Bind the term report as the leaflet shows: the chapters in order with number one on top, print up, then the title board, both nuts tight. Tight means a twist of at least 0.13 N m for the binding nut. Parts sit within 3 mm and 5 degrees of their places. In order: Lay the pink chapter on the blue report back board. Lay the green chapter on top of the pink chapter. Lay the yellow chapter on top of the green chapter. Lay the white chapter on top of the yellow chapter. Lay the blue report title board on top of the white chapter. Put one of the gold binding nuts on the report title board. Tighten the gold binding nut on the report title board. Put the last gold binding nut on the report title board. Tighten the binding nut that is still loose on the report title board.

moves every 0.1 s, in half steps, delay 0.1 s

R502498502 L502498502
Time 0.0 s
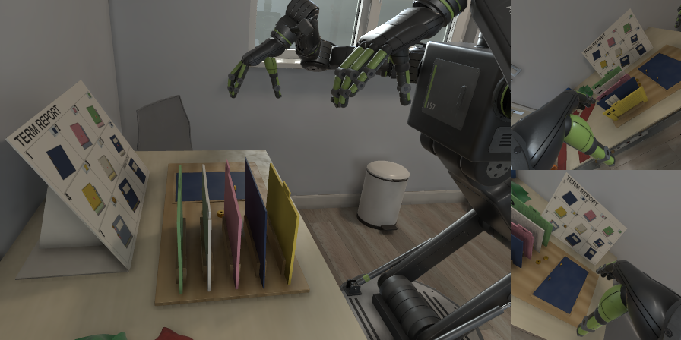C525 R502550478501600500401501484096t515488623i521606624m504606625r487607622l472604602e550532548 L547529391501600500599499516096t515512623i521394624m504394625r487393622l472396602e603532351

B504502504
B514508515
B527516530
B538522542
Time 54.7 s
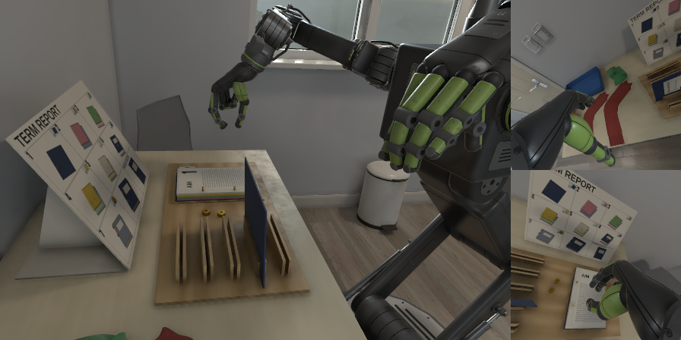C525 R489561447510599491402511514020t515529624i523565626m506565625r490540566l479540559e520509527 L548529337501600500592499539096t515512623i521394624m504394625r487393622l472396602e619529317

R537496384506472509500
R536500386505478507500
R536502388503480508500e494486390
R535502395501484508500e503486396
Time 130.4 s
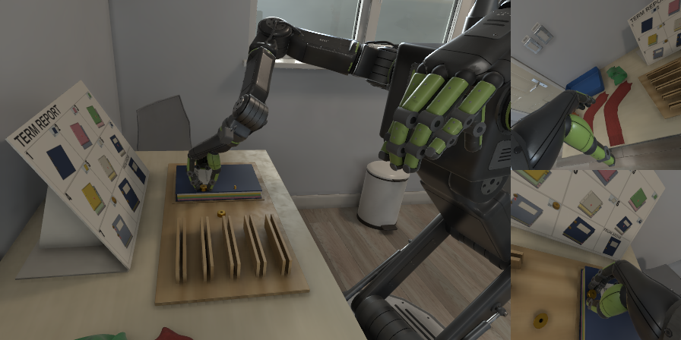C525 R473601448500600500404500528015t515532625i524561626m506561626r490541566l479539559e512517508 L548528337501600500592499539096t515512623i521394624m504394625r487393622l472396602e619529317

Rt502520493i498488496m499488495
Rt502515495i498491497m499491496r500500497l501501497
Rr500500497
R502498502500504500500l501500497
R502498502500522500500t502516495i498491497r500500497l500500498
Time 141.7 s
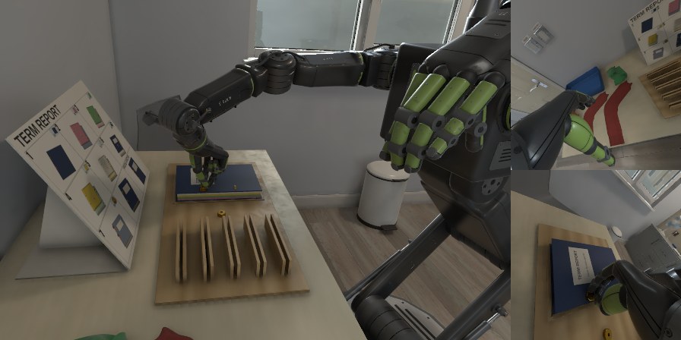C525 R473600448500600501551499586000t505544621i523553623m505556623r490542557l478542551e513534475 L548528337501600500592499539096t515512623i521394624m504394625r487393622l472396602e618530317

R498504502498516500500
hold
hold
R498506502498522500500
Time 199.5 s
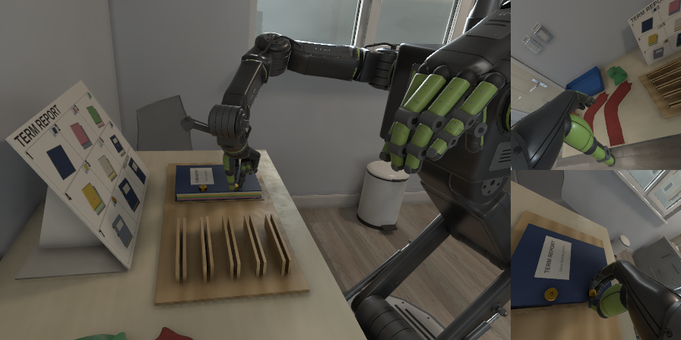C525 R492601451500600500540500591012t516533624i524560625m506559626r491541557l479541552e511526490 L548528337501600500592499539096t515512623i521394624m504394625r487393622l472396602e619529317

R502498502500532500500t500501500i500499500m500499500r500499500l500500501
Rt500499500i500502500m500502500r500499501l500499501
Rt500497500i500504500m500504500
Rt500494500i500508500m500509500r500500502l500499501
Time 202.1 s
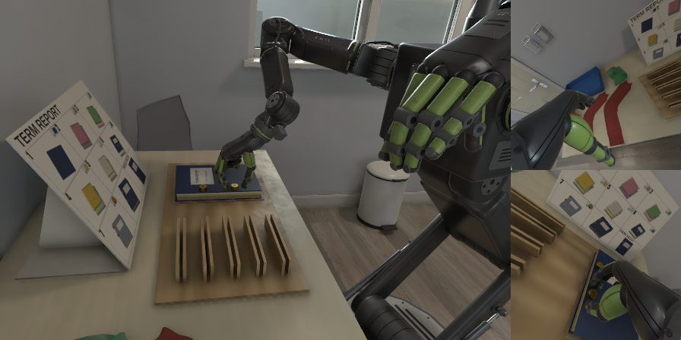C525 R493601451501600501402501482028t515525624i524568625m507569625r490540566l479539559e516517521 L548529337501600500592499539096t515512623i521394624m504394625r487393622l472396602e619529317

R499500504500398500500
R499500504500412500500e523494539
R498500500498430500500t500505500i500496500m500496500
R496500501496462501500
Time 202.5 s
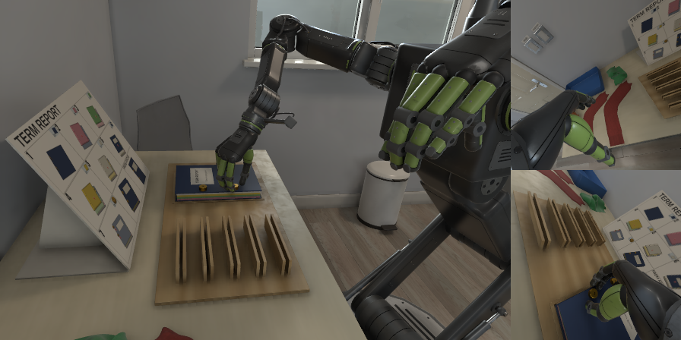C525 R493602451500600501438501421028t516525624i524568625m507569625r490540566l479539559e522516535 L548529337501600500592499539096t515512623i521394624m504394625r487393622l472396602e619529317

Rt499505500i500496500m500496500e501504504
R498504502t499505500i499496500m500496500
R498504502500508498500i500496501m500496501e499526506
R500506502502528498500t500505499i500496500m500496500e501548516
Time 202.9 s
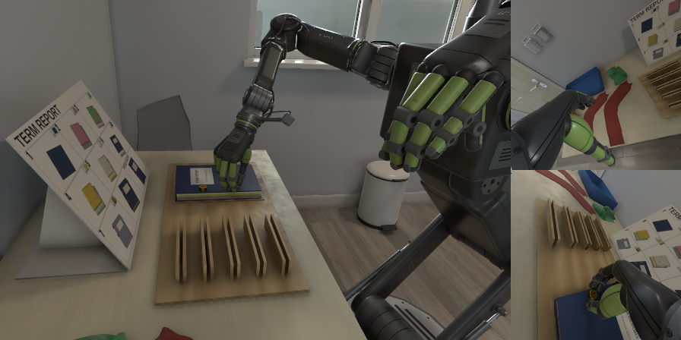C525 R493602451500600500447500415018t515530625i524562625m507563625r490540566l479539559e523515535 L548528337501600500592499539096t515512623i521394624m504394625r487393622l472396602e619529317

R500506502500552500500t500506500i500495500m500495500e498560511
R500506502498576500500t501506500i500496500m500499500e491558497
R500506502498592500500t502502499i499499499m499498499
R500506502500598500500t505513496i498494498m499493497r500500498l500500499
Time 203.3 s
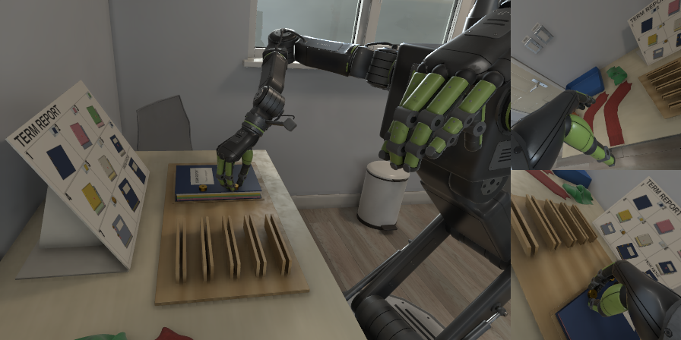C525 R493602451500600500416500445014t511532625i525559626m507562626r490540566l479539559e522525537 L548529337501600500592499539096t515512623i521394624m504394625r487393622l472396602e619529317

R498506502500598500500t507520492i497489495m499488494r500500497l500500497
R500504502500598500500t507525490i497486495m499487494l501500497e463506415
R500504502500598500500t507527489r500500497 Le498502500
R500504502500600500500i497486494r500500497l501501498e473514411
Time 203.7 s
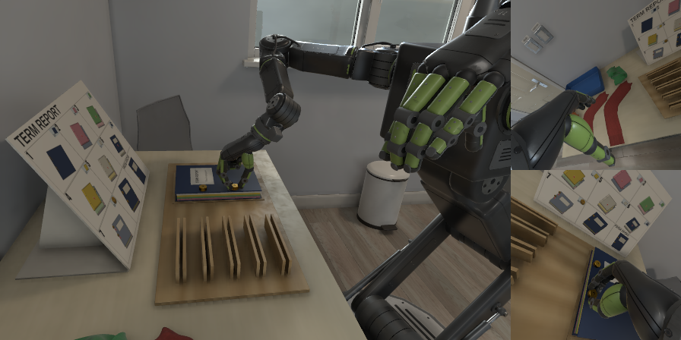C525 R492602451501600500401501513011t513534624i524559625m506560625r490540563l479540557e515529523 L548528337501600500592499539096t515512623i521394624m504394625r487393622l472396602e619529317

R500504502500598500500l500500498
R500504502500596500500r500500497l500500498e485506421
R503504504500592500500l500500498e491476422 Le498502502
R501502504502580500500t505523490i498488496m500489495r500501497l500501498e496460430
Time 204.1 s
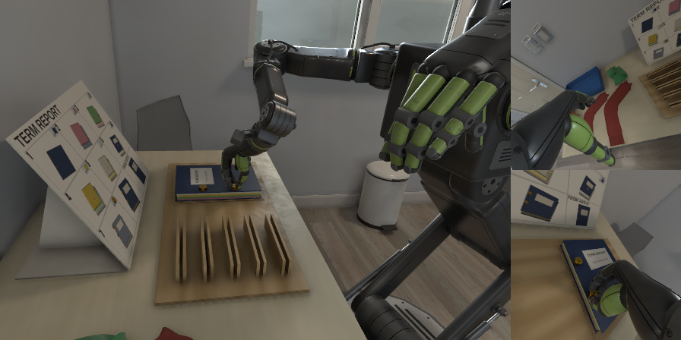C525 R492602451500600499433500575004t513538623i523556624m505558624r491540560l479540554e511531506 L548529337501600500592499539096t515512623i521394624m504394625r487393622l472396602e619529317

R499500504502564500500m501490495l500501498e500472449
R499502504500536500500r499501498l500501498
R497508507500514500500t504517493r499501499
Rt503515494i497487495m500492496r499501499l500501499
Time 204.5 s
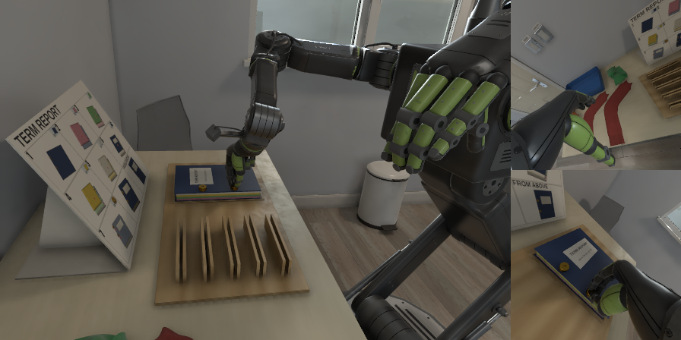C525 R493600451499600500466499594000t515542621i524558625m506556624r490541557l478541552e511525496 L548528337501600500592499539096t515512623i521394624m504394625r487393622l472396602e618530317

Rt502515494i498490496m500494497r500501499
R498516500500504498500t502512495i498493497m500497498r500501499
R498514500498524498500t501510496i499494498m500498499e501492482
R496512501498546498500t501509497m500499499e501492471
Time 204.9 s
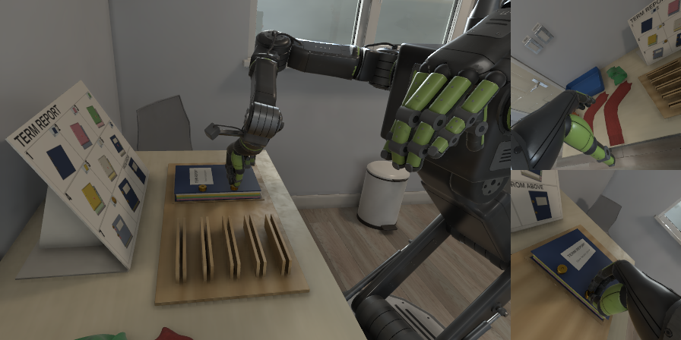C525 R493600451499600501470499595000t515540622i524556624m505554623r490543556l478542551e511525496 L548528337501600500592499539096t515512623i521394624m504394625r487393622l472396602e618530317

R498512500498554498500i499495498
R498512500498556498500e500508478
R498512500498556498500e500506478
R500512502500558498500t505510496i498495498m500496498e499514484
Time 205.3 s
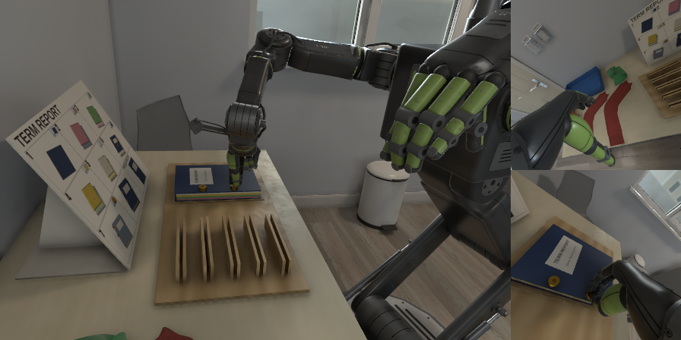C525 R492600451499600500509500600001t511540622i524555624m505557624r490543556l478542551e511523491 L548528337501600500592499539096t515512623i521394624m504394625r487393622l472396602e618530317

R500512502500556498500t506511496i498494498m500494498e501516492
R500512502498554500500t506512495m500494497e499520496 Le502498498
R502512502498548500500i498493498m500493497
R502512502498540498500
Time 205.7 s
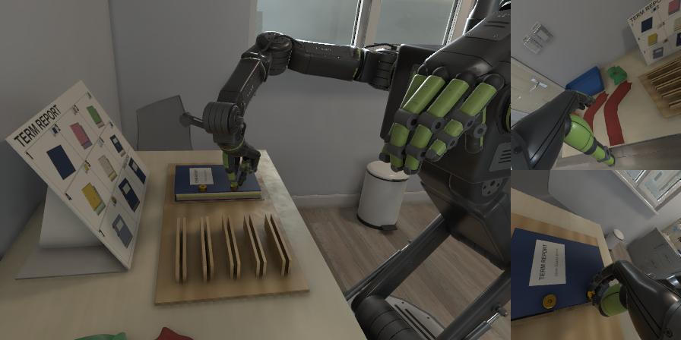C525 R492600451499600500547500588000t509541622i524554624m505557624r490543556l478542551e511525489 L548528337501600500592499539096t515512623i521394624m504394625r487393622l472396602e618530317

R502510502498524498500i498494498
hold
hold
R502510500500500500500t508511496i498496498m500494497
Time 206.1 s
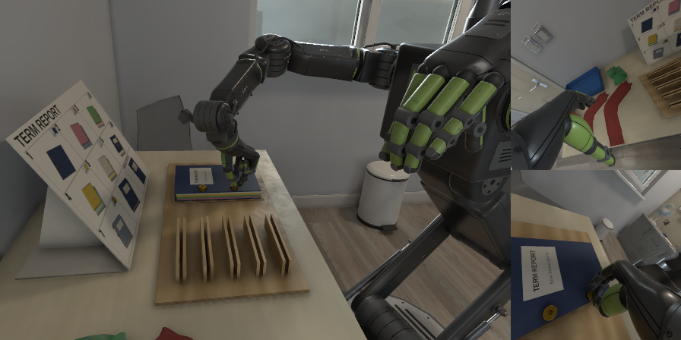C525 R492600451500600500559500581000t508540622i524553624m505557624r490543556l478542551e511527490 L548529337501600500592499539096t515512623i521394624m504394625r487393622l472396602e619529317

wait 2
R502506502t508510497i498496499
R502502502t508504499i499500500m501498499r500499502l500499501
R502500502t507492502i501509502m501506501r500498506l501498505
R502500502t506486502i501513501m501511501r500497507l501497506
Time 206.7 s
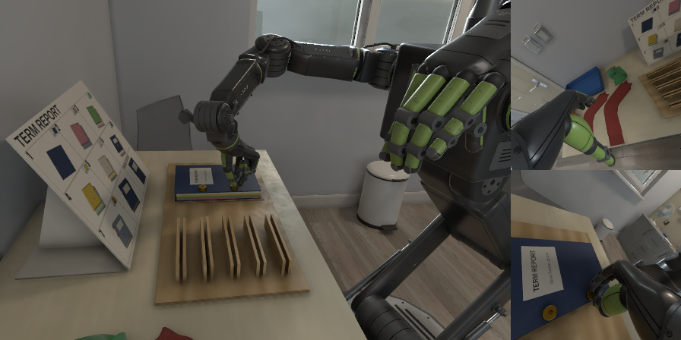C525 R492600451500600501559500581001t509540622i523554624m506557624r490542556l478542551e511527490 L548529337501600500592499539096t515512623i521394624m504394625r487393622l472396602e619529317

R502500502t503485502i501514501m500511501r500499507l501498506
Rt501486502m500506500
Rt500495501i499503500m500502500r500500502
R500498502500496500500t500499500r500500502l500500501
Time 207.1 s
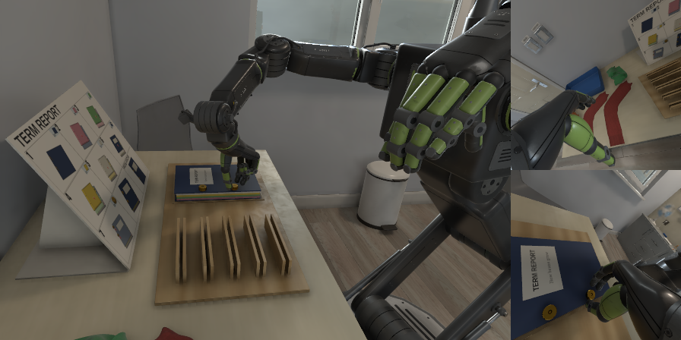C525 R492600451500600500559500581028t515525624i524568625m506568625r490540565l479539558e511527490 L548529337501600500592499539096t515512623i521394624m504394625r487393622l472396602e619529317

R500500502500472500500t500502500r500500501
R502500502500446500500
R502500502500422500500
R500498502500406502500
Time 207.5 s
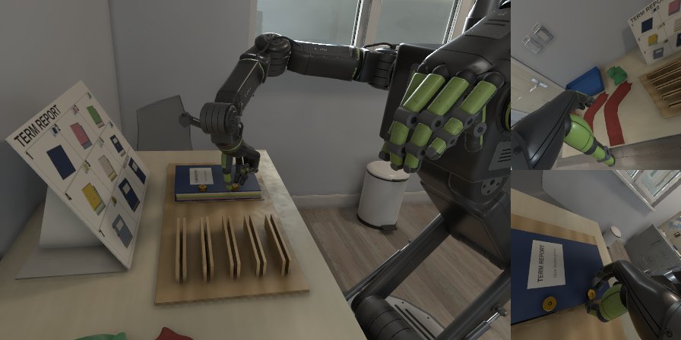C525 R492601451500600500542500591029t515525624i523569625m506569625r490540566l479539559e511525490 L548528337501600500592499539096t515512623i521394624m504394625r487393622l472396602e619529317

R500498502500400502500
R500498502500398500500e504464522
R500498502500398500500
R502498502500398500500
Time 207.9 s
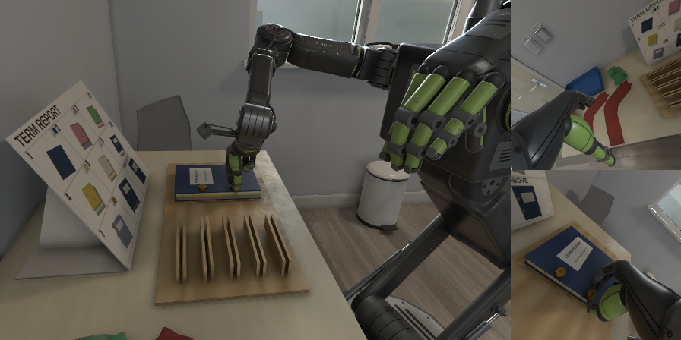C525 R492601451500600500470500595029t515525624i523569625m506569625r490540566l479539559e511519493 L548529337501600500592499539096t515512623i521394624m504394625r487393622l472396602e619529317

R503498504502398500500
R502498502500400502500e508492570
R502502502500414502500e507510576
R501506504500432500500
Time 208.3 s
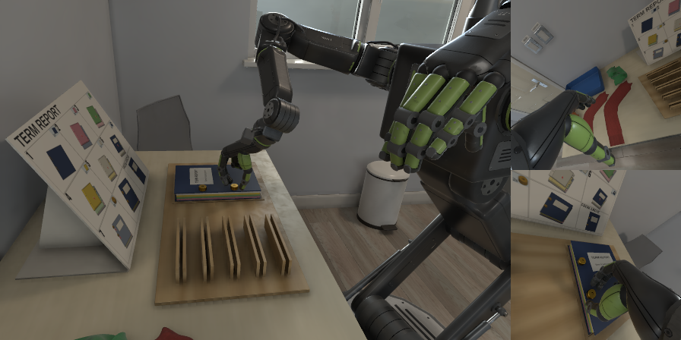C525 R492601451500600500412500548028t515525624i523569625m506569625r490540566l479539559e513515505 L548529337501600500592499539096t515512623i521394624m504394625r487393622l472396602e619529317

R500504502500462500500
hold
hold
hold
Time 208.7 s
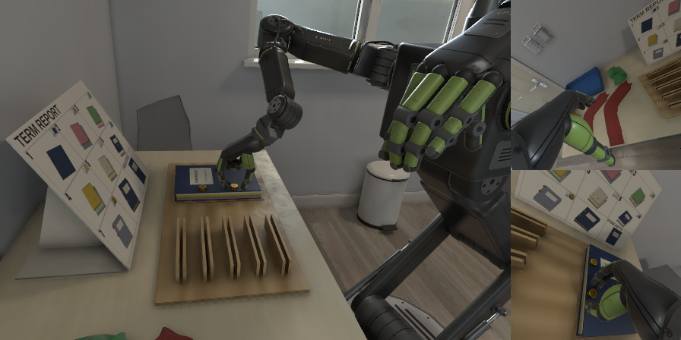C525 R492602451500600500402500517028t515525624i523569625m506569625r490540566l478539559e514516513 L548528337501600500592499539096t515512623i521394624m504394625r487393622l472396602e619529317

R499500504t500505500i500497500m500496500
R499502504
Rm500495500
R500502502500500500500t500504500i500497500m500495500
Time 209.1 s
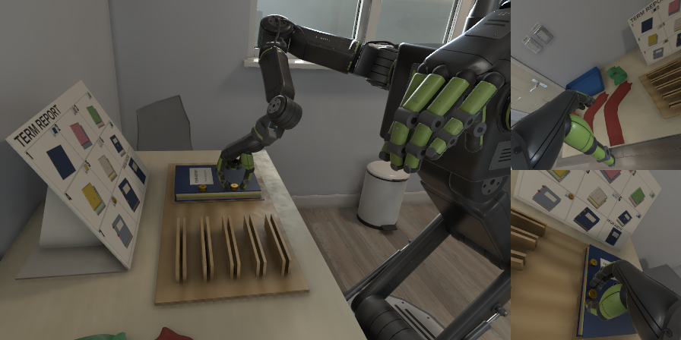C525 R492602451500600500402500518023t515528624i523567625m506566625r490540566l478539559e514516514 L548528337501600500592499539096t515512623i521394624m504394625r487393622l472396602e619529317

Rt500504500m500495500
Rt500504500i500497500m500495500
Rt500504500i500497501m500495500
Rt499505500i500497501
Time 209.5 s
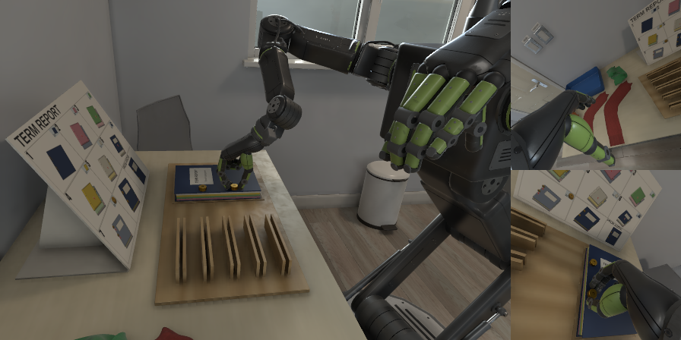C525 R492602451500600500402500518015t516532624i523564625m506561625r490540566l478539559e514516514 L548528337501600500592499539096t515512623i521394624m504394625r487393622l472396602e619529317

Ri500496500
R500504500500502500500t500502499i500498499
R500504500500514500500t501511496i499493498m500494497r500500499l501501499
R500504500500530500500t502520492i498489496m500489495r500500497l501500497
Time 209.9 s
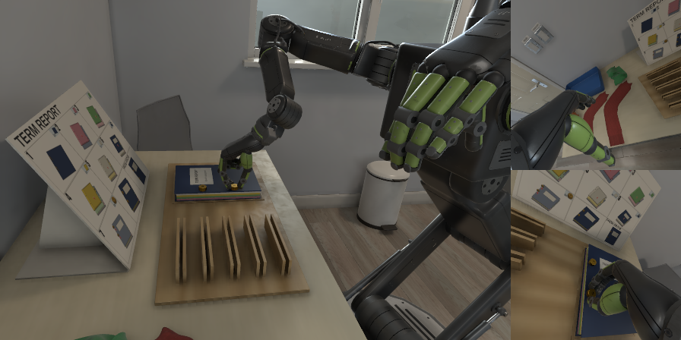C525 R492601452500600500402500519011t515534625i524561626m506558626r490540566l478539559e514516514 L548528337501600500592499539096t515512623i521394624m504394625r487393622l472396602e619529317

R502504498498538500500t502520493l501500497
R500502498498540500500t503521492i498491497m499490495r500500497l501500497
R500502498500542500500t504521492i498491497r500500497l501500497
R500502498500540500500t505520492r500500497
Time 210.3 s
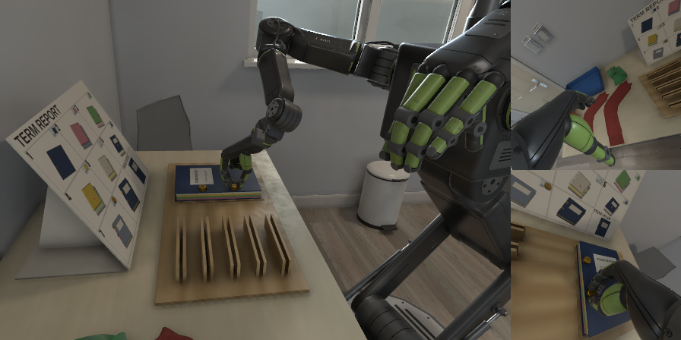C525 R492602452500600500409500543004t513537623i524558625m506555624r490540563l479539556e512518508 L548528337501600500592499539096t515512623i521394624m504394625r487393622l472396602e619529317

R498502498498524500500t505518494i498491497m501495498r500500497l500500498
R498502498498510500500t505516494i499492497m501496498r500500497l500501498
Rt504509497m501500500
Rt504506498i498493498r500501498
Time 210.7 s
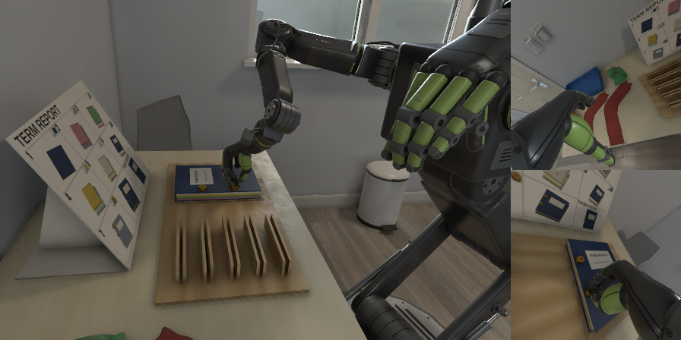C525 R493601452500600501419500559000t512544621i524559625m506549622r490540559l479539553e512519504 L548528337501600500592499539096t515512623i521394624m504394625r487393622l472396602e619529317

Rt504506498i499494498m500501500l500501499
R497510496t504504499i499497500m500502501r500500501l500500501
R498504498t504495501i500503500m500509502r500499504l500499505
Rt503486502i501510501m500515503l500499504
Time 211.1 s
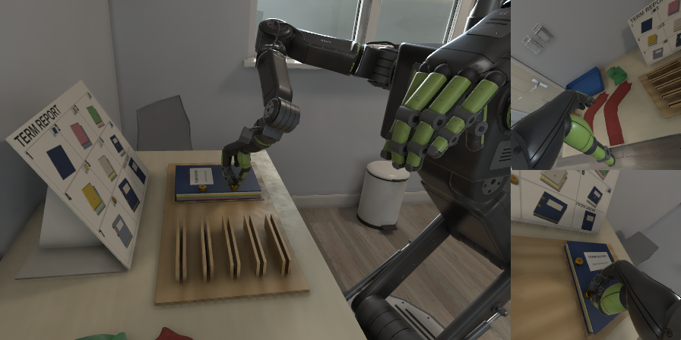C525 R493600452499600501420499560000t512541622i523557624m506551622r490541558l479540552e512518504 L548528338501600500592499539096t515512623i521394624m504394625r487393622l472396602e619529317

Rt502485502i501511501m500516503r500500507
Rt502484502i501509501m500516503r499501504l500500502
Rt501491501i500503501m501515504r499501503
Rt500499500r500500501l500500502
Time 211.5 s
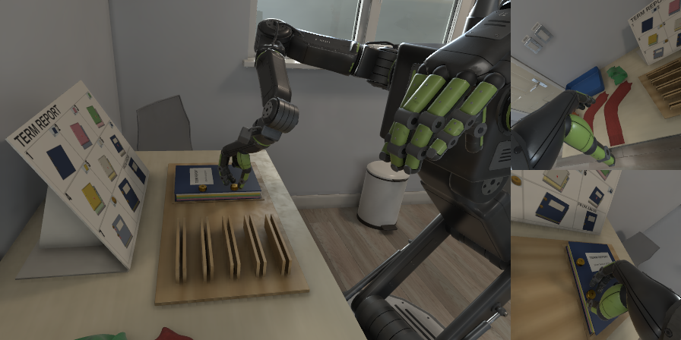C525 R492600451500600500419500559023t515527624i524567625m506562623r490540565l479539557e512518504 L548529337501600500592499539096t515512623i521394624m504394625r487393622l472396602e619529317

Ri500499500m500499500l500500502
R502500502m500495499
R502502502
hold
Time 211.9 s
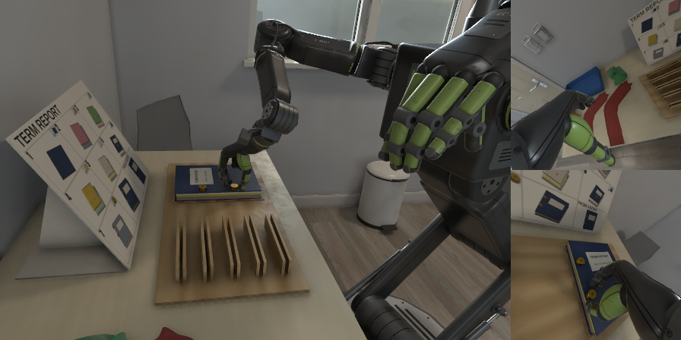C525 R492601451500600500419500559028t515526624i524567626m506570626r490540566l478539559e512519504 L548528337501600500592499539096t515512623i521394624m504394625r487393622l472396602e619529317

hold
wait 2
R500500500t500505500i500494500m500495500
R500502500
R500504500i500494500m500495500
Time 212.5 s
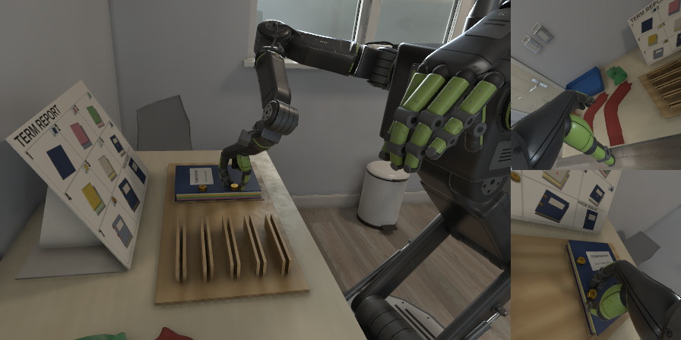C525 R492602451500600500419500559022t515528624i524565626m507565625r490540566l478539559e512519504 L548528337501600500592499539096t515512623i521394624m504394625r487393622l472396602e619529317

Rt500504500i500493500m500495500
R502506502t500504500m500495500
Rt500505500m500495500
Rt500505500
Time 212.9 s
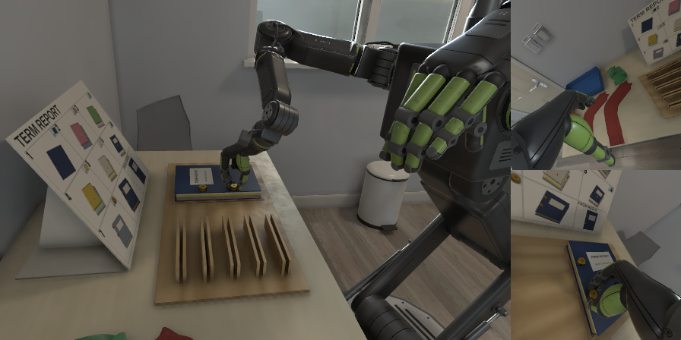C525 R492602451499600500420499559012t515532625i524558626m506560626r490540566l478539559e512519504 L548528337501600500592499539096t515512623i521394624m504394625r487393622l472396602e619529317

Rt500505499i499496499m500497499
Rt501512496i498494497m500493497r500500498l501500498
Rt501514495i498492497m500492496r500500497
Rt501512496i498493498m500492497l501501497
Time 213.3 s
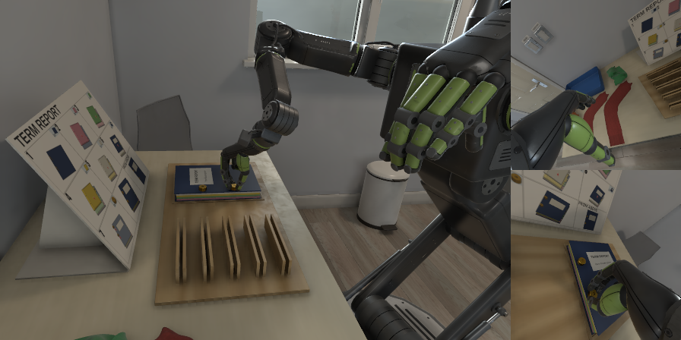C525 R492602451500600500419500559007t516535624i524555625m506559626r490540565l479539558e512519503 L548529337501600500592499539096t515512623i521394624m504394625r487393622l472396602e619529317

Rt500514495i498491498m500491496r500500497
R501506506500512500500t501520492i497489496m500488494r500500497l501501498
R501506508500530500500t500520492i497490496m500486494l500500498
R501510508502528500500r500500497l500500498
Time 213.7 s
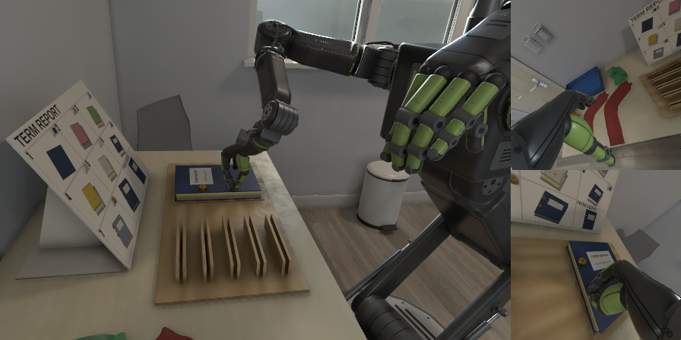C525 R492601450500600499423500564000t517543621i524549624m506560626r491540561l479540556e512519503 L548529337501600500592499539096t515512623i521394624m504394625r487393622l472396602e619529317

Rm499485493l500500498
R502510510r500501497l500501498
Rm499484492l500501498
Rt501514494i498495498m499485493
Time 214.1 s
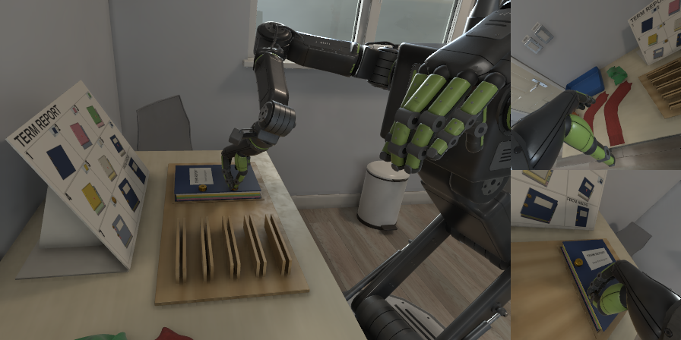C525 R492601450499600499429500571000t516543622i523548623m506561627r491540558l479541553e511520501 L548529337501600500592499539096t515512623i521394624m504394625r487393622l472396602e619529317

R503504506t501507497i499498499m500493497
R502496502t500499500i500501500m500499500r500499501l500499501
R502492502t500498500i500503500m500502500
R503488504t500496500i501505500m500503499
R503490506500490500500t500489501i501516501m500507498r500500502l500500502
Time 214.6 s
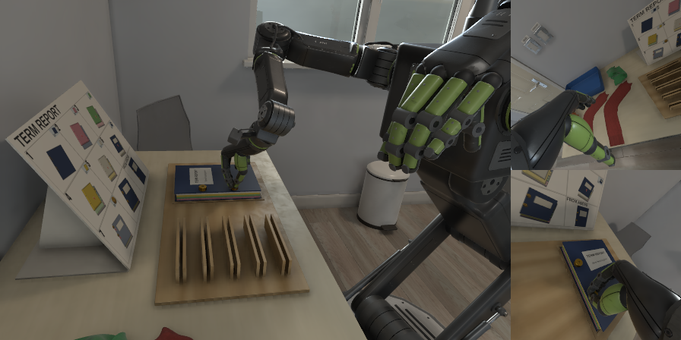C525 R492601450500600500429500571000t516541622i523549623m506564628r491540558l479540553e511520500 L547529337501600500592499539096t515512623i521394624m504394625r487393622l472396602e619529317

R504494510500478500500t500489502i501517501m500506498l501498503
R504500510500472500500t499490502i500514501m500502499r499501505l501498503e504488522
R501504506500472500500i499505501m500498499r499500504l501499503
R500506502500480500500t500497501l500500502
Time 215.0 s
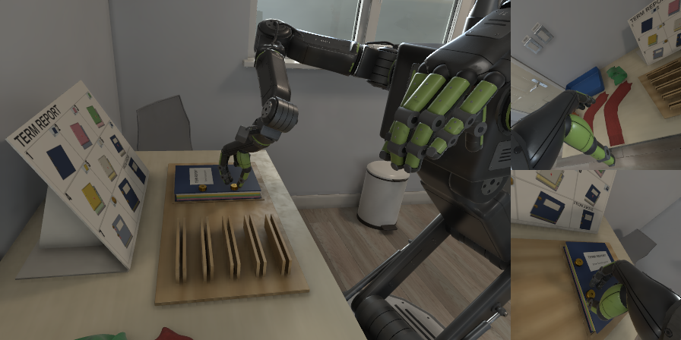C525 R492600451500600500421500561023t515530623i525566624m506570626r491540561l479539556e512518504 L548528337501600500592499539096t515512623i521394624m504394625r487393622l472396602e619529317

R500508500r500500502
Rt500499500r500500502l500500501
Rr500500502l500500501
Rl500500501
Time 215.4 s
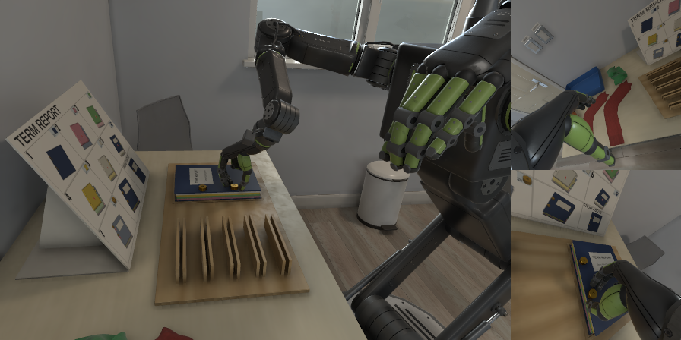C525 R492602451500600500415500553026t515527624i524567625m506568625r490540564l479539558e512518505 L548529337501600500592499539096t515512623i521394624m504394625r487393622l472396602e619529317

Rl500501501
Rt500502500i500499500m500498500
R503500504t500503500m500499500
R503498504t500500501
R503498504t500504500i500496500m500496500
R501500504t500504500
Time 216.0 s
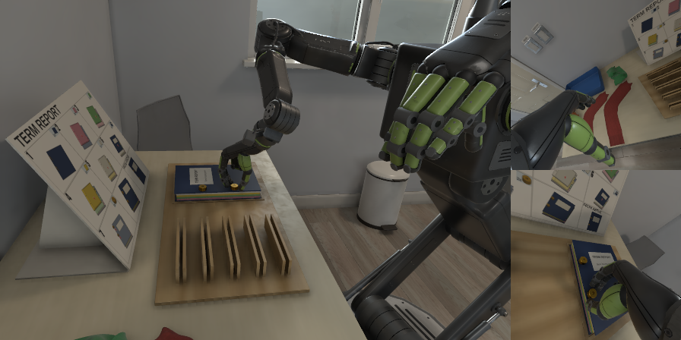C525 R492601451500600500416500554023t515528625i523566625m506566625r490540566l478539559e512518505 L548528337501600500592499539096t515512623i521394624m504394625r487393622l472396602e619529317

R501502504t500505500i500496500m500496500
R500502502t500504500i500496500m500496500
Rt500505500i500496500m500496500
Rt500505500i500495500m500496500
